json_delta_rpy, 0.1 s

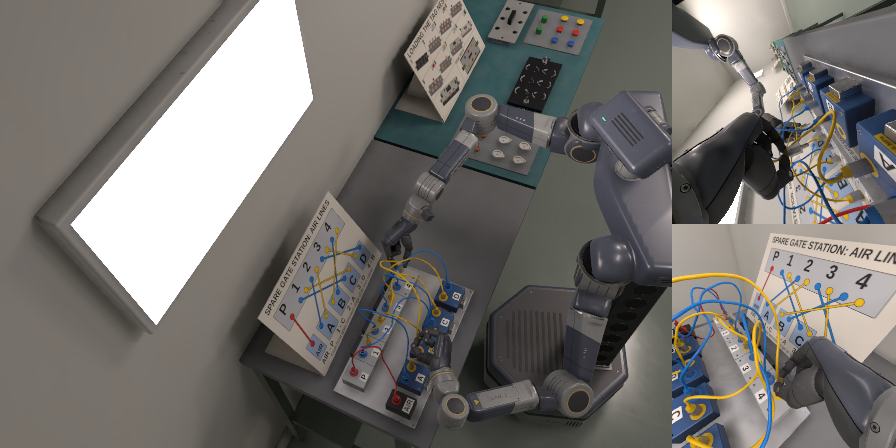R 570 115 112, -17 54 -83, 96 28 -2, 0, tips 15 35 124, 16 57 125, 7 44 65, -10 42 58, -22 41 53. L 508 334 137, 80 -56 -24, 55 83 -8, 0, tips 17 -36 107, 19 -55 108, 7 -45 62, -10 -43 56, -22 -42 51. Base. Camera 470 970 1633, 17 -53 -83, -98 -14 -11

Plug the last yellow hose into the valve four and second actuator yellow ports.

{"right": {"position": {"x": 0.1, "y": -0.9, "z": -0.9}}}
